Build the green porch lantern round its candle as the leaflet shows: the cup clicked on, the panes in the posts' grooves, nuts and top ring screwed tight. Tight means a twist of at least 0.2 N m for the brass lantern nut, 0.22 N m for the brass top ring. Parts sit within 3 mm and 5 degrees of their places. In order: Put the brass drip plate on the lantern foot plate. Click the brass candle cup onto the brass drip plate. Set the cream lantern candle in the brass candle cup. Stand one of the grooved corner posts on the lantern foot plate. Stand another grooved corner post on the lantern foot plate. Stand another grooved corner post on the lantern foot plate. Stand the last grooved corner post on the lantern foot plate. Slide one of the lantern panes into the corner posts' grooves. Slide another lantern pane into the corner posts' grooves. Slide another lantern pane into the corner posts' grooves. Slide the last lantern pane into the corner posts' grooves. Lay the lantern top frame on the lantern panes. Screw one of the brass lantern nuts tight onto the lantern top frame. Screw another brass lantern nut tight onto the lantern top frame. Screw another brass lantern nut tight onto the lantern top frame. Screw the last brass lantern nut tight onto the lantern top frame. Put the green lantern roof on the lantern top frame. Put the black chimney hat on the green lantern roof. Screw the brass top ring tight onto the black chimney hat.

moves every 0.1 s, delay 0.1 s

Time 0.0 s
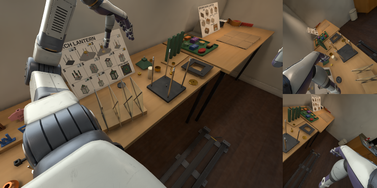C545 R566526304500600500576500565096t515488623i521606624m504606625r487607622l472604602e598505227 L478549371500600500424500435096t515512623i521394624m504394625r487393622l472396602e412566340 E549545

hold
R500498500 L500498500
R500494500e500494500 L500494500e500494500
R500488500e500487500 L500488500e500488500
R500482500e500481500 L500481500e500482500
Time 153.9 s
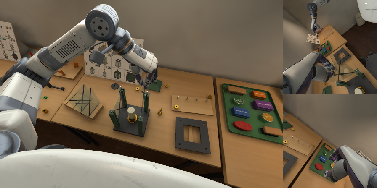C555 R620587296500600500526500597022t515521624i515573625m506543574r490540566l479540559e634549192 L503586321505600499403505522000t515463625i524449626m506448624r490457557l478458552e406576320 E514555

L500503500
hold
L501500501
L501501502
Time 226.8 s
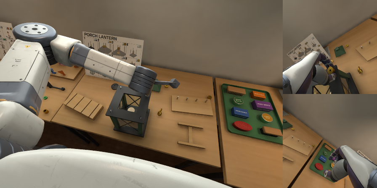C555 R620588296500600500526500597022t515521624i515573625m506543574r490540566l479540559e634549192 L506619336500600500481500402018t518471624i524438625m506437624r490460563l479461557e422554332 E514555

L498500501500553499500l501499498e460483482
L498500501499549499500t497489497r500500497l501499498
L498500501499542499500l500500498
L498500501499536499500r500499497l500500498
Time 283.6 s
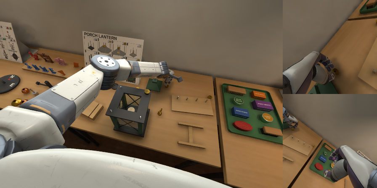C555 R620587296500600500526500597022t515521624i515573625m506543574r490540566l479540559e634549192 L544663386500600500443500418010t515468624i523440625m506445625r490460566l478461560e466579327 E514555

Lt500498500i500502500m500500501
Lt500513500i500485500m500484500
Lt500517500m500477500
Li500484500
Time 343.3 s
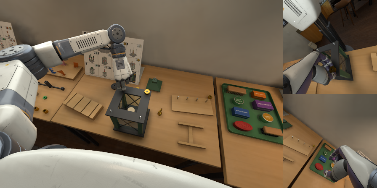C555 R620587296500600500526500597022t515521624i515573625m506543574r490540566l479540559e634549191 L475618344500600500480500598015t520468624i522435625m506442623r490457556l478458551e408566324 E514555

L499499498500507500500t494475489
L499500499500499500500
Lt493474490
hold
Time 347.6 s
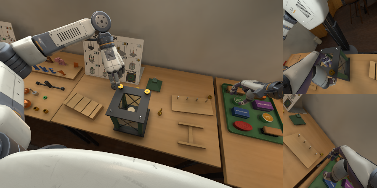C555 R616628333500600499487501599044t515516624i524575625m506576625r490540566l479539559e639560232 L466606344500600500458500591044t515483624i524423625m506424625r490460566l479461559e397562319 E514555

R496541539501489500500t500506500i500496500m500496500r500501499l500500499 L477489501499480500500e474492479
R496541539501489500500t499493501i501503500m500503501r500500501l500500501 L476489501500480500500e475491478
R496542538501488499500i500503500 L475490501500481500500e477493478
R496540535501489499500l501500501 L476489501500481500500e479493478
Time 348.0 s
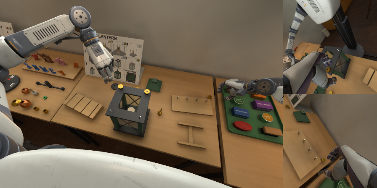C555 R614647351500600500468500595036t515522624i524573625m506574625r490540565l478539559e630571255 L455601345500600500432500573044t515483624i524423625m506424625r490460566l479461559e383558308 E514555

R497537528500491500500 L476488501500481500500e480493477
R498530518500494500500 L477489501500481500500e480493475
R499517508 L476489501500481500500
R500506502501499499500 L476489500500480500500
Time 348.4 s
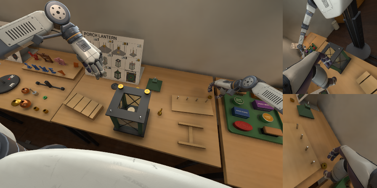C555 R612662361500600499457500590041t515519624i523575625m506575625r490540566l479539559e621581266 L445596345500600500414500552044t515483624i524423625m506424625r490460566l479461559e375555297 E514555

R501499500 L477489500500481500500
L477489500500481500500
L476489502500481500500
L476489502500481500500
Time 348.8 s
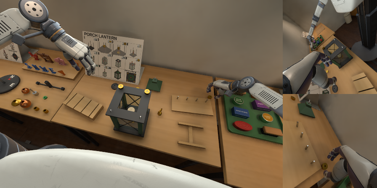C555 R613662362500600500457500590041t515519624i523575625m506575625r490540566l479539559e621582266 L437592346500600500404500530044t515483624i524423625m506424625r490460566l479461559e370553290 E514555

L476489501500481500500
L479490500501482500500
L487494500500489500500
L496498500500496500500
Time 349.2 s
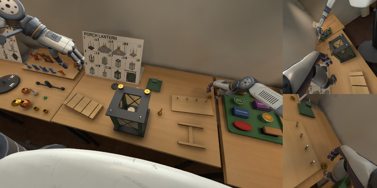C555 R613662362500600500457500590041t515519624i523575625m506575625r490540566l479539559e621581266 L427588346500600500400500503044t515483624i524423625m506424625r490460566l479461559e366551280 E514555

L500500501
hold
hold
R501501501
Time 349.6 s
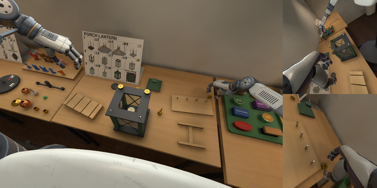C555 R613662362500600500457500590041t515519624i523575625m506575625r490540566l479539559e621581266 L426587346500600500400500499044t515483624i524423625m506424625r490460566l479461559e365550278 E514555

R502503502
R502505503
R502506502
R500511501
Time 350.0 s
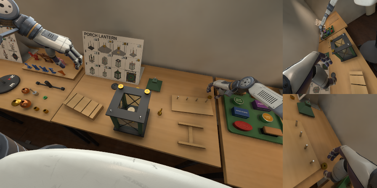C555 R613663363500600500457500590041t515519624i523575625m506575625r490540566l479539559e619583267 L426587346500600500400500499044t515483624i524423625m506424625r490460566l479461559e365550278 E514555

R500516500
R500516500
R500512500
R500506500
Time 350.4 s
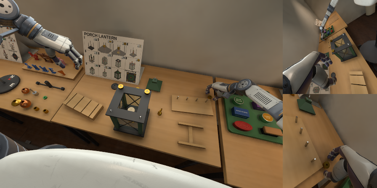C555 R613669363500600500457500590041t515519624i523575625m506575625r490540566l479539559e617586269 L426587346500600500400500499044t515483624i524423625m506424625r490460566l479461559e365550278 E514555

hold
hold
Rt500505500i500496500m500495500
hold
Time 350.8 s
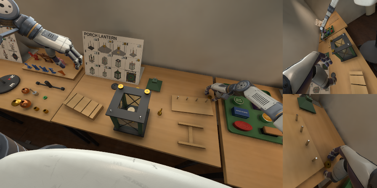C555 R613670363500600500457500590041t515519624i523575625m506575625r490540566l479539559e616587269 L426587346500600500400500499044t515483624i524423625m506424625r490460566l479461559e365550278 E514555

Ri500496500
Rt500503500i500496500m500495500
Rt500503500i500496500
Ri500496500m500495500
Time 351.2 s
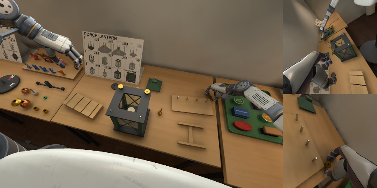C555 R613670363500600500457500590030t515524624i523570625m506569625r490540566l479539559e616587269 L426587346500600500400500499044t515483624i524423625m506424625r490460566l479461559e365550278 E514555

Rt500503500i500496500m500495500
Rt500503500i500496500m500495500
Rt500503500i500496500m500495500
Rt500504500i500496500m500495500
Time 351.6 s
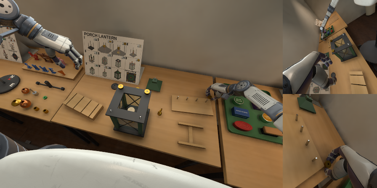C555 R613670363500600500457500590021t515527624i524565625m506562625r490540566l479539559e616587269 L426587346500600500400500499044t515483624i524423625m506424625r490460566l479461559e365550278 E514555

Rt500499500i500501500m500495500
Rt500501500i500499500m500499500
Rt501507498i499497499m500498498r500500499l500500499
Rt501512497i499495499m500498498r500500497l500500497
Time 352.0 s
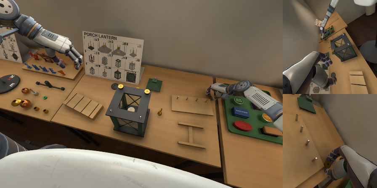C555 R613670363500600500457500590019t515527624i524564625m506560625r490540566l479539559e616587269 L426587346500600500400500499044t515483624i524423625m506424625r490460566l479461559e365550278 E514555

R500499500t501507498i500498499m500499499
R500495500t501507499i500496499m500498499r500500497
R500489500t501507499m500497499r500500497l501501498
R500482500t501508499i499494499l501501498
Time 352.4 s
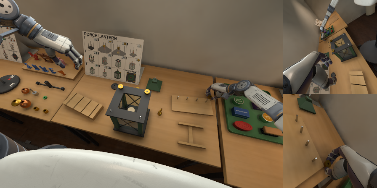C555 R613669362500600500457500590018t515529624i524565625m506560625r490540563l479539557e616587269 L426587346500600500400500499044t515483624i524423625m506424625r490460566l479461559e365550278 E514555

R501480500t501509498m500496499r500500497l501501498
R500486500i499493499r500500497l500500498
Rt501510497i499493498m500495498l500500498
Rr500501497l500500498
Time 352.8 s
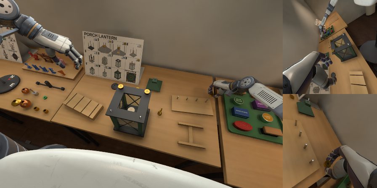C555 R614663362501600500457500590017t515529624i524564626m506559625r490540559l479540554e620583267 L426587346500600500400500499044t515483624i524423625m506424625r490460566l479461559e365550278 E514555

hold
hold
R489490498500496500500t502510498m500496499r500501499l500501499
R472476494500489500500
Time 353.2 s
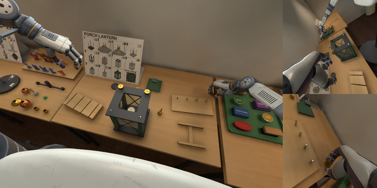C555 R612662362500600500455500590017t514529624i524563625m506559625r490541557l479541552e620582266 L426587346500600500400500499044t515483624i524423625m506424625r490460566l479461559e365550278 E514555

R460465492500484500500
R457463490500482500500t502511497r499501499e510481497
R456462490500482500500t502513496i499493498m500495498
R455463489499482501500t502514496i499492498
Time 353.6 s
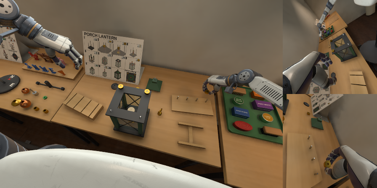C555 R595647359501600501435500576016t515529624i524563625m506559625r490542556l478541551e625575265 L426587346500600500400500499044t515483624i524423625m506424625r490460566l479461559e365550278 E514555

R455464488499482501500t502514496r500501500
R454465487499482501500m499494497
R454467485500482500500e499487508
R453469483500482500500e499486507
